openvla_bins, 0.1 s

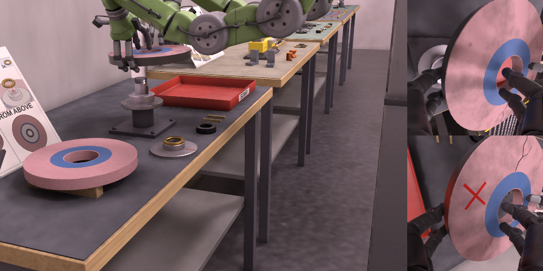R -131 -281 1508, -18 97 -19, -32 -24 -92, 80, tips 19 -48 147, 18 48 147, -18 48 147, -18 -48 147. L -193 -228 1365, 21 64 74, 29 -77 57, 80, tips 18 48 147, 18 -48 146, -18 -48 146, -18 48 147. Base. Camera 439, -2 -95 -33

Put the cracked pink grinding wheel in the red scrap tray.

128 128 128 128 128 128 131 128 128 128 128 128 128 128 128 128 128 128 128 128 128 128 128 128 128 131 128 128 128 128 128 128 128 128 128 128 128 128 128 125 128
